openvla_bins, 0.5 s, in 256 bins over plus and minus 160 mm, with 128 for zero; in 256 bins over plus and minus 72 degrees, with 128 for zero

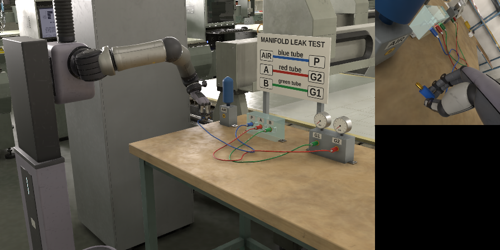R 71 -30 1894, 3 96 28, 55 22 -81, 7, tips 13 27 104, 19 48 105, 6 46 105, -9 37 47. Base. Camera 569, -4 -96 -29

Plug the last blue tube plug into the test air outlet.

154 126 138 127 130 130 0 128 128 128 128 128 128 128 128 128 128 128 128 128 128 128
